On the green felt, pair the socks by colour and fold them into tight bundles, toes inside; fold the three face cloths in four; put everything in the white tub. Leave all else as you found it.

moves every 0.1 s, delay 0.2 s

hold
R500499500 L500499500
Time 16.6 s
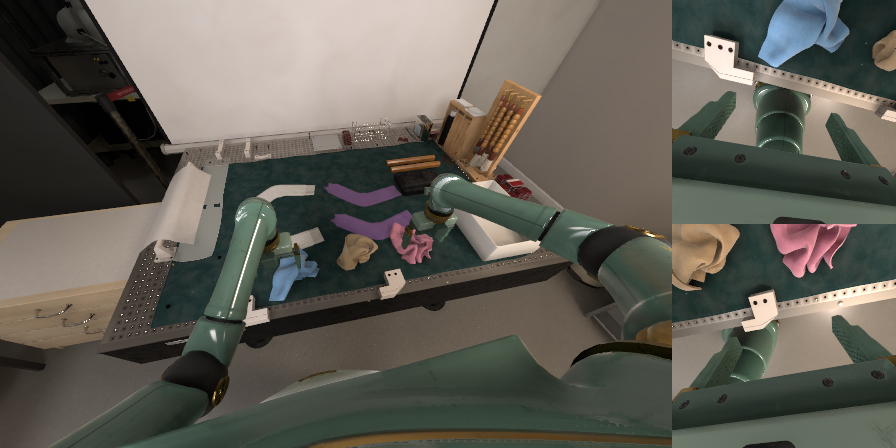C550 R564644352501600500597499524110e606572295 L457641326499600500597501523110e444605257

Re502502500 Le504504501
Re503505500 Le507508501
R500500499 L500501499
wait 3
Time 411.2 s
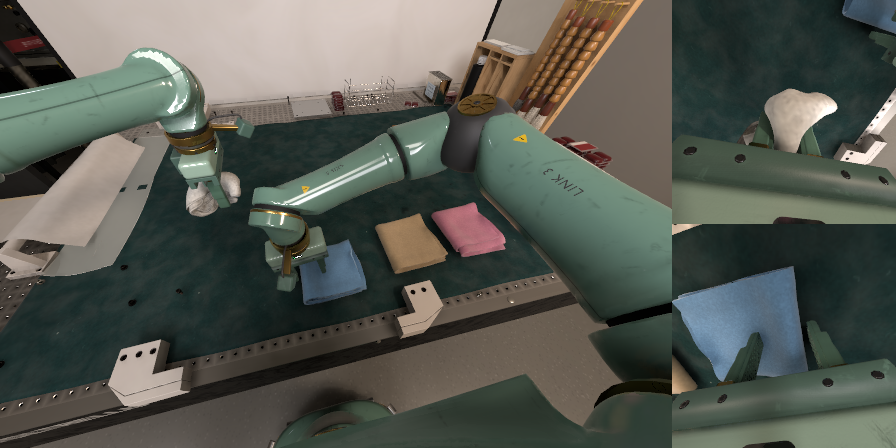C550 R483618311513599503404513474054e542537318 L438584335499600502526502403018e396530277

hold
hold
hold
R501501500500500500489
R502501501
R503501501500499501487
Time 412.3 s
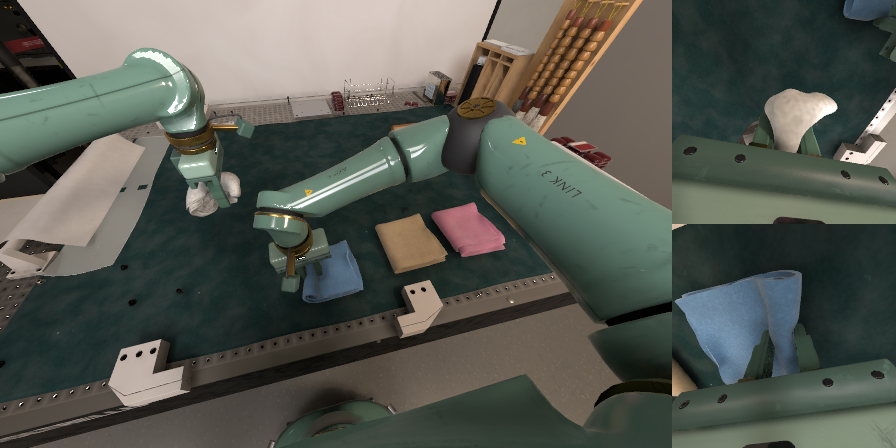C550 R485619312513599504404514474024e543537318 L438584335499600502526502403018e396530277

R504502501500500501490
R505502501500500501491
R505503501500500500492
R504503501500500500492
R502503501500500500492
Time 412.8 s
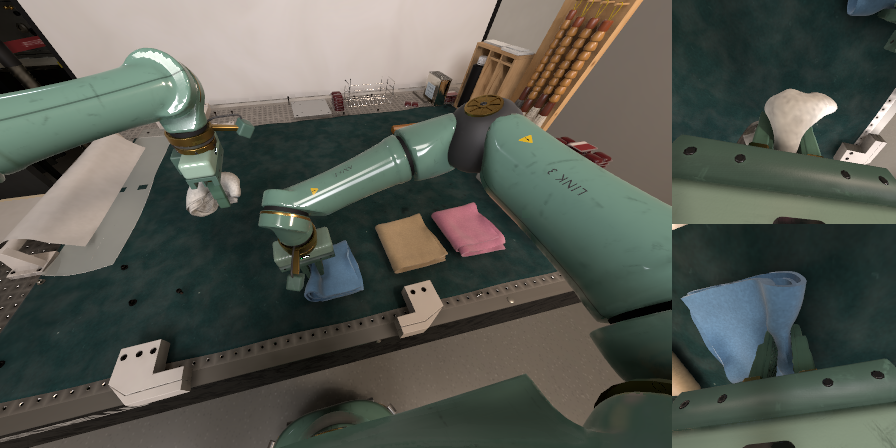C550 R487619312513599504404514474016e545537318 L438584335499600502526502403018e396530277

hold
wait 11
R502496501
R503489501 L501499499
R504484502500500501500 L502498498
R504482501499500501500 L502497497
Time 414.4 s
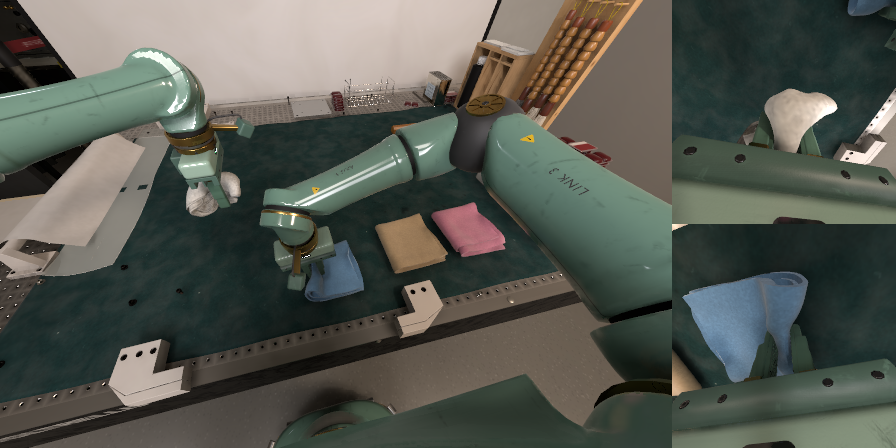C550 R487617313513599504404514474016e546535318 L438584335499600502526502403018e396530277

R504481500499500501500 L502496497
R505481500 L502497498
R506480501500499501500 L503497497
R508479501499498502500 L504497496
R510477502499497503500 L505497496
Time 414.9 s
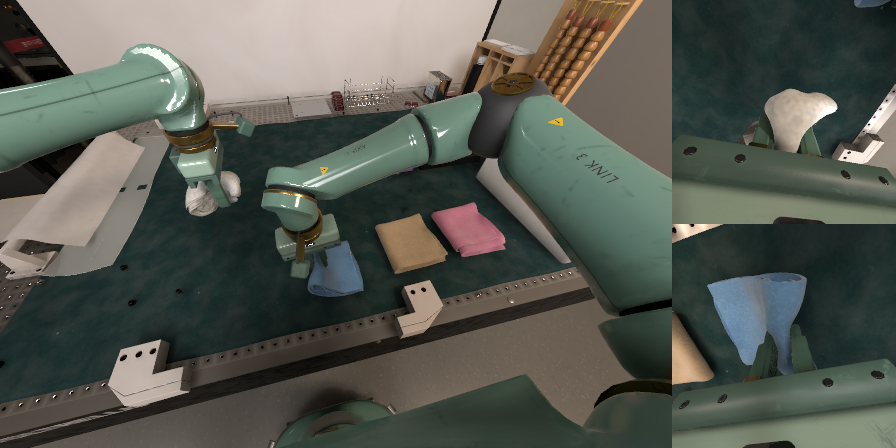C550 R489608313511599503404512474016e551529319 L439583334499600502526502403018e396529277

R511477504499496503500 L505497496
R513477505498494502500 L505497496
R514476506498493502500 L505496496
R514476506499493503500 L506496496
R514478506499492503500 L506496495
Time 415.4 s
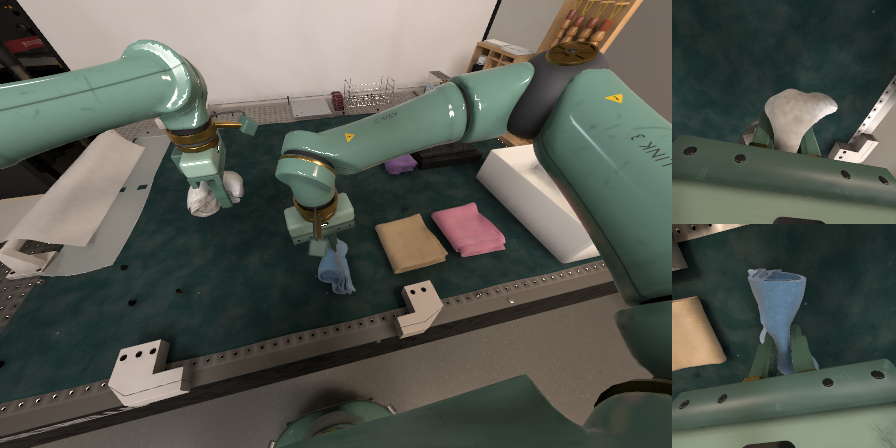C550 R495596315507600502406507466016e561522318 L442581332499600502526502403018e396528277

R515480506499491502500 L506497495
R515481507499491501500 L507497495
R514483508500490501500 L508498495
R514483509500489501500 L509498494
R514484510500488501500 L510498494
